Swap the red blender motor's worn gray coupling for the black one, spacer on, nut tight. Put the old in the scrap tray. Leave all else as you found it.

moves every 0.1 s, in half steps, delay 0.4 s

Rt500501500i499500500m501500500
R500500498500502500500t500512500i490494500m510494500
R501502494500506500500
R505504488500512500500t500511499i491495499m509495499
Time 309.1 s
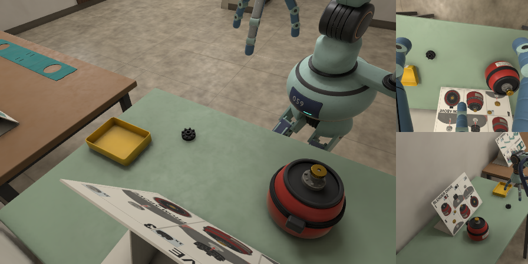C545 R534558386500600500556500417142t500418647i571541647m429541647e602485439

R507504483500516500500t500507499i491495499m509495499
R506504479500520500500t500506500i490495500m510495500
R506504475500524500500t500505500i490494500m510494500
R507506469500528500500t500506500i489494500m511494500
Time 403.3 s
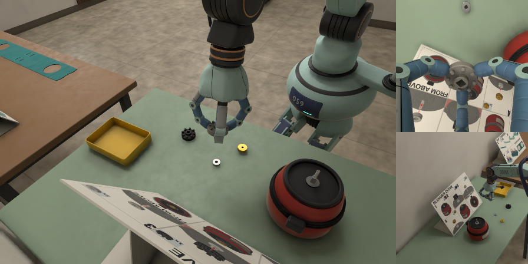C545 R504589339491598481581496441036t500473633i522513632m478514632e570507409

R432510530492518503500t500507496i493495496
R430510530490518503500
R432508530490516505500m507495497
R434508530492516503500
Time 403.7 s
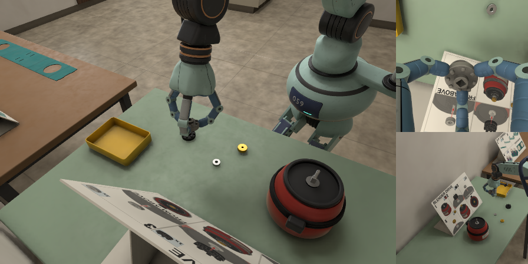C545 R491591345487596477573493432036t500473633i522513632m478514632e565509411

R434510528492518503500
R434512528492518503500
R436512528492516503500
R440512526492514503500
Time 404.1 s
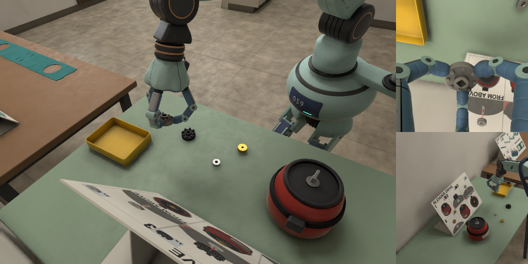C545 R476593352482594472564490424036t500474632i522513632m478514632e559513413

R442516525492514503500
R446518523494514503500
R446520521494514503500
R448520521494514503500
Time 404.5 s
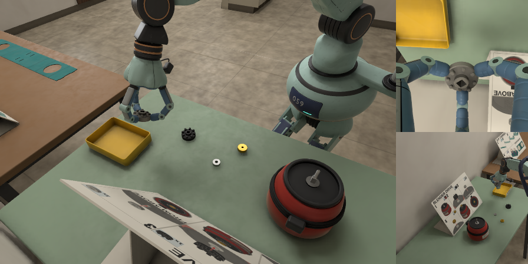C545 R461596358477592470554486417036t500474632i522513632m477514632e551520415

R450520521494512503500
R454520520494510503500
R459524518496506502500
R465528513498504502500
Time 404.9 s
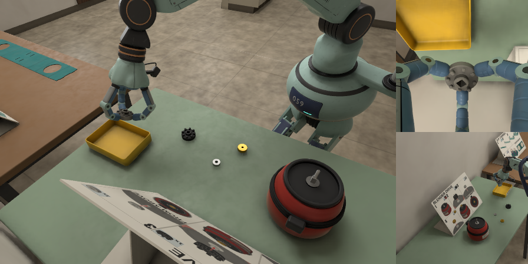C545 R447600364472590468544482412036t500474632i522513632m477514632e543530417

R473532509
R482536506i492494496m508495496
R492536503
R496532500
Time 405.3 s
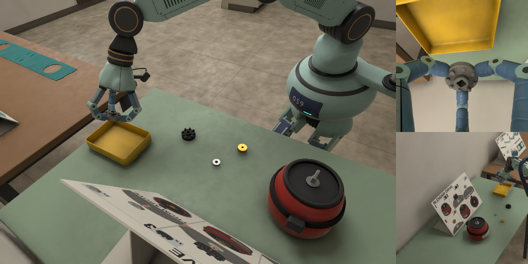C545 R438604368469589467538480410036t500474632i522513632m477514633e538537419

R500528498
R500524498
R502520500
R500516500
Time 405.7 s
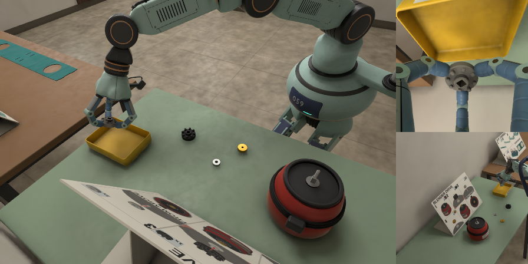C545 R434612369469589467538480410036t500474632i522513632m478514632e535545419

R500510500
R500506500
hold
R500502500
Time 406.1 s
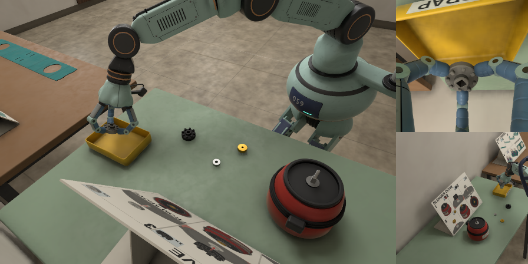C545 R434617369469589467538480410036t500474632i522513632m478514632e535547419

hold
hold
R500502500
R500506500
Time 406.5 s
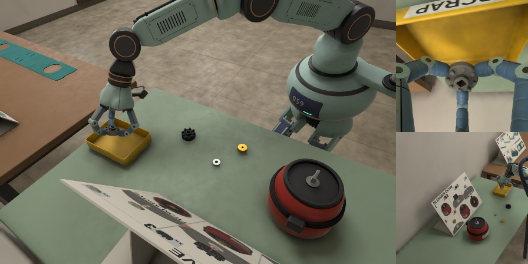C545 R434619369469589467538480410036t500474632i522513632m478514632e534547419

R500510500
R500512500
R500516500
R502520500
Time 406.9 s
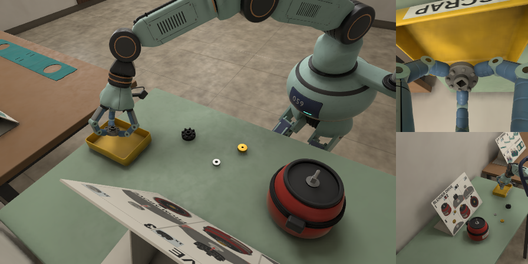C545 R434619369469589467538480410036t500474632i522513632m478514632e534547418

R502520500
R500518500
R500520498
R500520498
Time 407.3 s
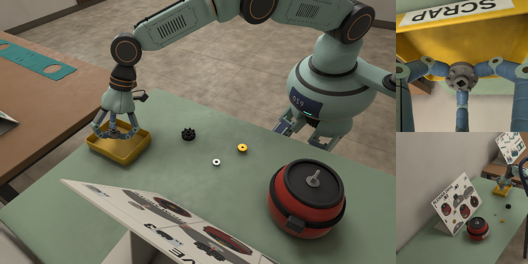C545 R434623369469589467538480410036t500474632i522513632m478514632e534548418

R500518500
R500514500
R502510500
R502506500
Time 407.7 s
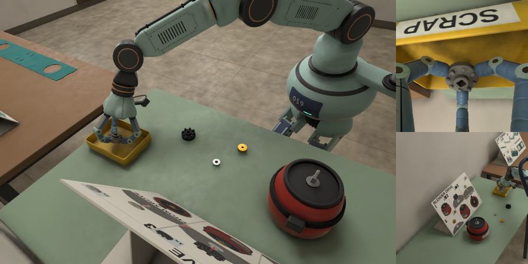C545 R434627369469589467538480410036t500474632i522513632m478514632e534550418

R500502500
hold
hold
Rt500505498i494496497m506496497
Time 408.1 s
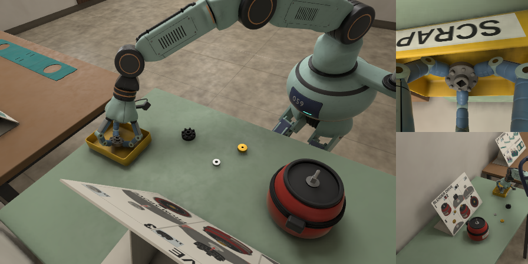C545 R435630369469589467538480410036t500474632i522513632m478514632e533551418

Rt500502499i498499499m502499499
Rt500499500i501500500m499500500
Rt500497500i503501500m497502500
Rt500495500i504502500m496502500
hold
Rt500498500
hold
Rm499500500
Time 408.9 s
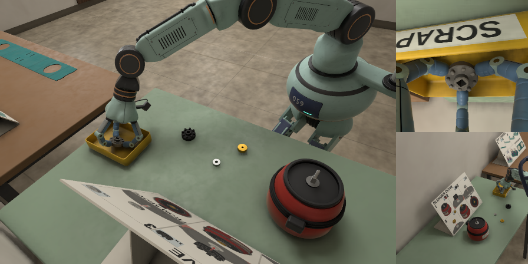C545 R434630369469589467538480410040t500472632i524514633m476515633e533551418

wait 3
R500496500
R500492500
R500484500
R500476500
R500468500
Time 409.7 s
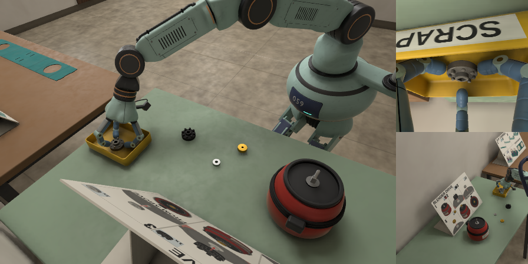C545 R434630369469589467538480410047t500468632i527516633m473516633e533551418

R500462500
R500454500
R500450500
R506446501
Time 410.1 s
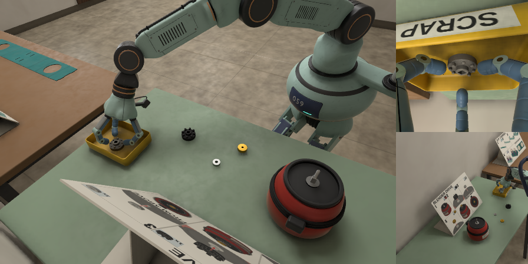C545 R434626369468589467538480410047t500468632i527516633m472516633e534549418

R516444505502500498500
R537454507504500496500
R553470509505500493500
R567484512507500491500
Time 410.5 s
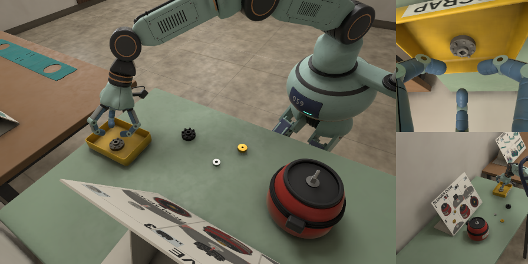C545 R435616369468589467538480410047t500468632i527516633m472516633e535544419

R572494514509500491500
R574500513511500491500
R575502511511498489500
R575502511511498489500
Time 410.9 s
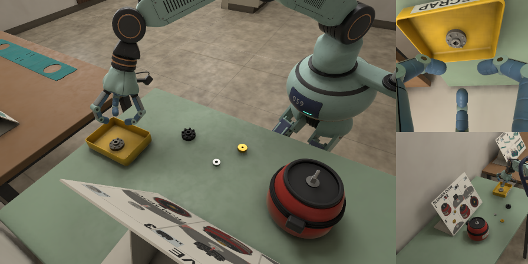C545 R442607370471590469537481409047t500468632i527516633m472516633e540533419

R574500513513500489500
R573500511513500487500
R571502512513500487500
R567506512513500489500
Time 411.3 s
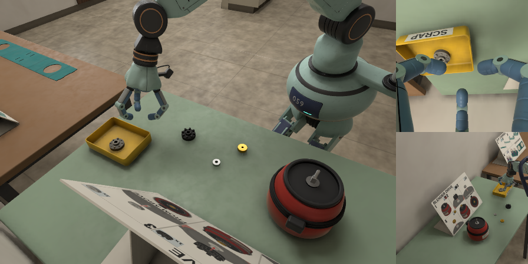C545 R458607373476594475536485408047t500468632i527516633m472516633e549520420

R565510512511500489500
R557522509511500489500
R545536506511500489500
R526546504511500489500
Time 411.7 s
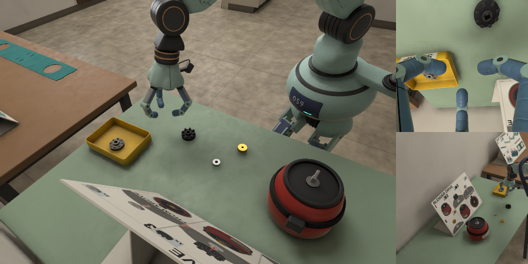C545 R475607376484597483535490407047t500468632i527516633m472516633e557512420

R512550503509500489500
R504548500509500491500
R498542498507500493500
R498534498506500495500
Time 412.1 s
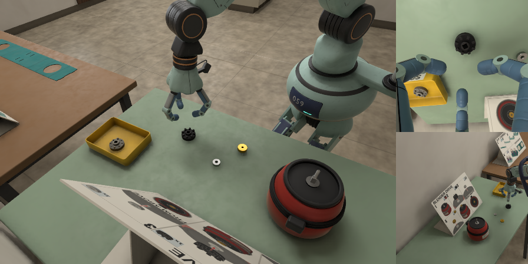C545 R488613378493599493534496406047t500468632i527516633m472516633e560510418

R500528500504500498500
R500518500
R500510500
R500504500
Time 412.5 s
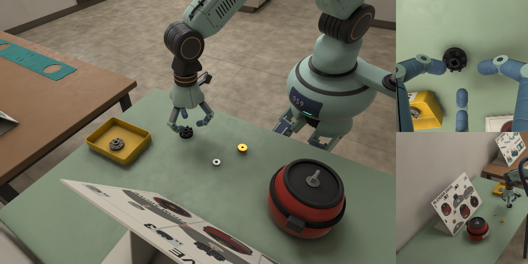C545 R489622378498600498534499406047t500468632i527516633m472516633e556515415

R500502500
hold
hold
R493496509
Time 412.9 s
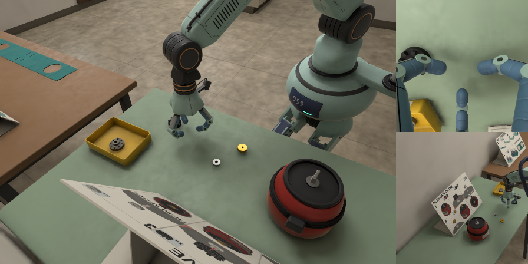C545 R489627378500600500534500406047t500468632i527516633m472516633e554518414

R482490518
R471486531
R461488540
R458500544
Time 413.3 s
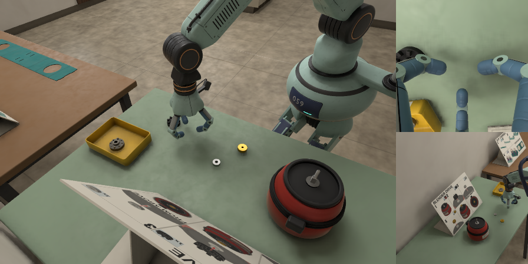C545 R489627379499600500534500406047t500468632i527516633m472516633e554518414

R460512542
R467514533
R476512524500500500500
R489506513
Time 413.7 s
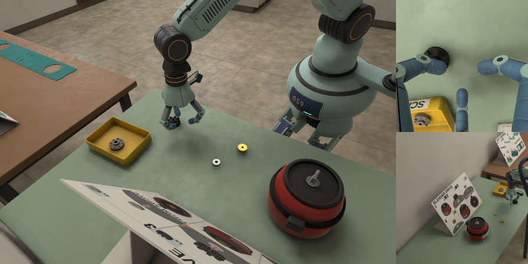C545 R482624386499600500534500406047t500468632i527516633m472516633e552519417

hold
hold
hold
R500504500
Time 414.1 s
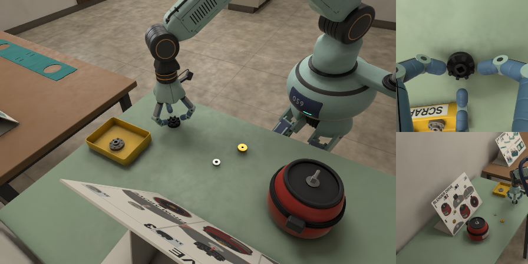C545 R475627393500600500534500406047t500468632i527516633m472516633e547523420

R500508500
R502512500
R502516500
R500516500
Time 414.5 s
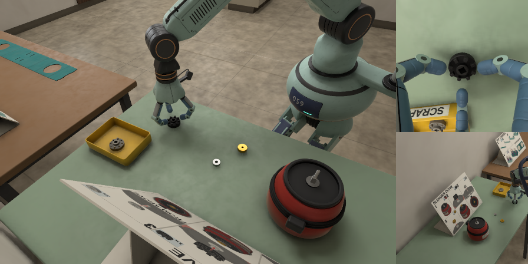C545 R475627393500600500534500406047t500468632i527516633m472516633e547523420

R500516500
R500514500
R500512500
R500510500
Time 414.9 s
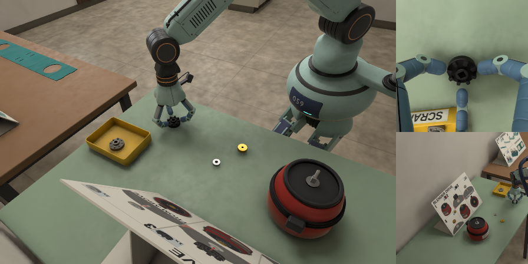C545 R476630393500600500534500406047t500468632i527516633m472516633e546524420

R500508500
hold
hold
Rt500504500i496498500m504497500
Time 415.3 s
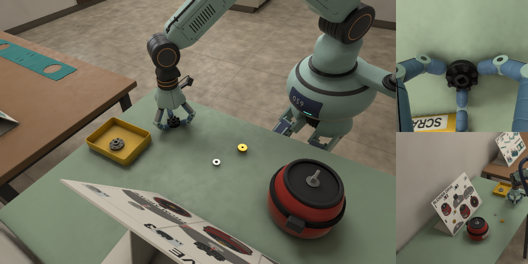C545 R476633393500600500534500406047t500468632i527516633m472516633e545525419

hold
Ri496498500m504497500
Rt500506500i496497500m504498500
Rt500502499i499499499m502499499
Rt500504498i495497497m505497497
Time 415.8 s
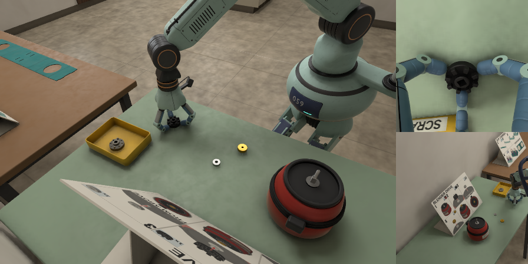C545 R476634393500600500534500406043t500470632i526515632m474515633e545526419

Rt500506497i492495495m508495495
Rt500507497i491494495m509495495
Ri491495496
hold
hold
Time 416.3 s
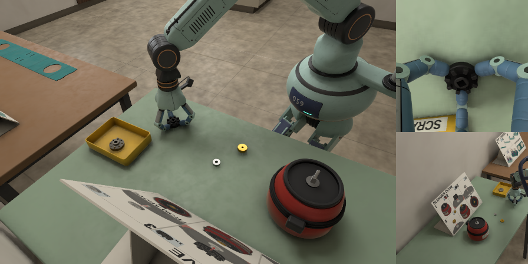C545 R476634393500600500534500406038t500473632i524514632m477513632e545526419

R500498500
R500494500
R500486500
R500480500
R500474500
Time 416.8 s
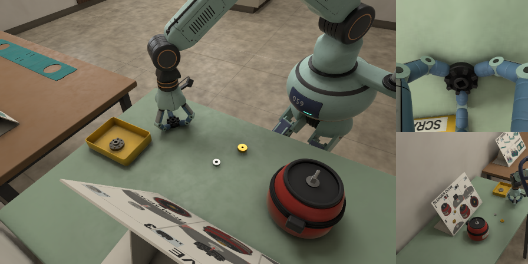C545 R476634393500600500534500406037t500474632i523513632m477513632e545526419

R500468500
R500462500500496500500
R500456500500494500500
R500452500500490498500
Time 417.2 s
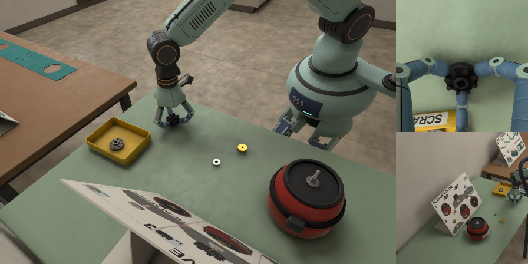C545 R476630393500600500534500406037t500474632i523513632m477513632e546524419

R500448500500488498500
R504444496500486500500
R511442491502484500500
R522442480502482500500
